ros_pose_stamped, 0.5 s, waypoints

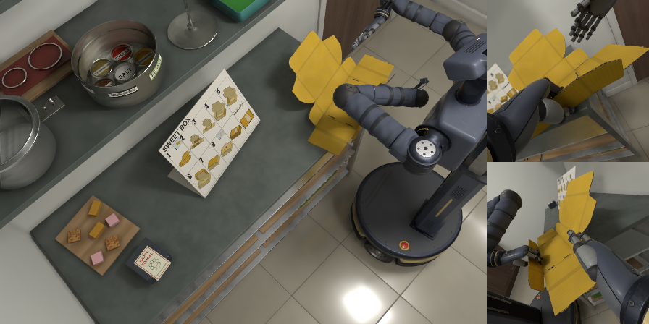R 475 -258 909, -69 56 -46, 64 77 -2, 30, tips 56 104 74, 26 143 97, 5 153 102, -18 145 97, -40 123 85. L 353 -78 839, 29 -1 -96, -96 2 -29, 0, tips 17 -45 123, 22 -57 124, 4 -56 125, -12 -55 121, -27 -54 108. Base. Camera 43 1029 2392, 34 -31 -89, -79 -61 -9
right_pose: {position: {x: 0.4751, y: -0.2581, z: 0.9088}, orientation: {x: -0.297, y: -0.801, z: -0.168, w: 0.493}}
right_gripper: {position: 0.0295}
right_thumb: {thumb_x: 0.0558, thumb_y: 0.1037, thumb_z: 0.0740}
right_index: {index_x: 0.0265, index_y: 0.1435, index_z: 0.0965}
right_middle: {middle_x: 0.0046, middle_y: 0.1531, middle_z: 0.1017}
right_ring: {ring_x: -0.0176, ring_y: 0.1447, ring_z: 0.0973}
right_little: {little_x: -0.0401, little_y: 0.1228, little_z: 0.0854}
left_pose: {position: {x: 0.3532, y: -0.0777, z: 0.8391}, orientation: {x: -0.690, y: 0.708, z: -0.108, w: 0.102}}
left_gripper: {position: 0.0000}
left_thumb: {thumb_x: 0.0165, thumb_y: -0.0446, thumb_z: 0.1228}
left_index: {index_x: 0.0221, index_y: -0.0569, index_z: 0.1243}
left_middle: {middle_x: 0.0044, middle_y: -0.0556, middle_z: 0.1246}
left_ring: {ring_x: -0.0122, ring_y: -0.0550, ring_z: 0.1207}
left_little: {little_x: -0.0273, little_y: -0.0541, little_z: 0.1084}
base: {forward: 0.0000, left: 0.0000, turn_left: 0.000}

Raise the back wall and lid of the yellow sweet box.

right_pose: {position: {x: 0.4747, y: -0.2582, z: 0.9082}, orientation: {x: -0.297, y: -0.801, z: -0.168, w: 0.493}}
right_gripper: {position: 0.0286}
right_thumb: {thumb_x: 0.0558, thumb_y: 0.1041, thumb_z: 0.0741}
right_index: {index_x: 0.0265, index_y: 0.1426, index_z: 0.0971}
right_middle: {middle_x: 0.0045, middle_y: 0.1528, middle_z: 0.1020}
right_ring: {ring_x: -0.0175, ring_y: 0.1447, ring_z: 0.0973}
left_pose: {position: {x: 0.3519, y: -0.0784, z: 0.8389}, orientation: {x: -0.691, y: 0.708, z: -0.107, w: 0.101}}
left_gripper: {position: 0.0007}
left_thumb: {thumb_x: 0.0198, thumb_y: -0.0759, thumb_z: 0.1050}
left_index: {index_x: 0.0199, index_y: -0.0408, index_z: 0.1164}
left_middle: {middle_x: 0.0048, middle_y: -0.0454, middle_z: 0.1198}
left_ring: {ring_x: -0.0120, ring_y: -0.0525, ring_z: 0.1198}
left_little: {little_x: -0.0274, little_y: -0.0533, little_z: 0.1081}
base: {forward: 0.0000, left: 0.0000, turn_left: 0.001}
